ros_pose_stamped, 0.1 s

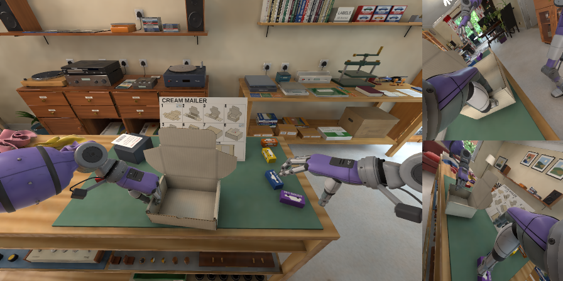R 420 -247 1004, 16 19 -97, 65 72 25, 96, tips 15 -12 123, 21 106 124, 4 106 125, -12 107 122. L 433 185 904, 1 -11 -99, 0 99 -11, 0, tips 16 -40 123, 16 -57 124, 6 -45 63, -10 -43 55. Base. Head 0 38. Camera 153 0 1373, 79 0 -62, 0 -100 0
right_pose: {position: {x: 0.4205, y: -0.2472, z: 1.0041}, orientation: {x: 0.358, y: 0.925, z: 0.118, w: 0.044}}
right_gripper: {position: 0.0960}
right_thumb: {thumb_x: 0.0151, thumb_y: -0.0120, thumb_z: 0.1230}
right_index: {index_x: 0.0206, index_y: 0.1060, index_z: 0.1241}
right_middle: {middle_x: 0.0044, middle_y: 0.1058, middle_z: 0.1250}
right_ring: {ring_x: -0.0125, ring_y: 0.1071, ring_z: 0.1219}
left_pose: {position: {x: 0.4332, y: 0.1850, z: 0.9038}, orientation: {x: 0.001, y: 0.999, z: -0.054, w: 0.004}}
left_gripper: {position: 0.0000}
left_thumb: {thumb_x: 0.0156, thumb_y: -0.0396, thumb_z: 0.1233}
left_index: {index_x: 0.0164, index_y: -0.0571, index_z: 0.1237}
left_middle: {middle_x: 0.0062, middle_y: -0.0449, middle_z: 0.0630}
left_ring: {ring_x: -0.0100, ring_y: -0.0427, ring_z: 0.0554}
base: {forward: 0.0000, left: 0.0000, turn_left: 0.000}
head: {pan: 0.001, tilt: 0.664}

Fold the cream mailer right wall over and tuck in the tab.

right_pose: {position: {x: 0.4201, y: -0.2470, z: 1.0043}, orientation: {x: 0.358, y: 0.925, z: 0.117, w: 0.044}}
right_thumb: {thumb_x: 0.0152, thumb_y: -0.0127, thumb_z: 0.1232}
right_index: {index_x: 0.0207, index_y: 0.1062, index_z: 0.1242}
right_middle: {middle_x: 0.0044, middle_y: 0.1060, middle_z: 0.1249}
right_ring: {ring_x: -0.0125, ring_y: 0.1070, ring_z: 0.1220}
left_pose: {position: {x: 0.4181, y: 0.1920, z: 0.8998}, orientation: {x: 0.001, y: 0.999, z: -0.053, w: 0.001}}
left_thumb: {thumb_x: 0.0221, thumb_y: -0.0719, thumb_z: 0.1062}
left_index: {index_x: 0.0252, index_y: -0.0169, index_z: 0.0962}
left_middle: {middle_x: 0.0061, middle_y: -0.0450, middle_z: 0.0629}
left_ring: {ring_x: -0.0099, ring_y: -0.0419, ring_z: 0.0559}
base: {forward: 0.0121, left: -0.0044, turn_left: 0.000}
head: {pan: -0.001, tilt: 0.664}
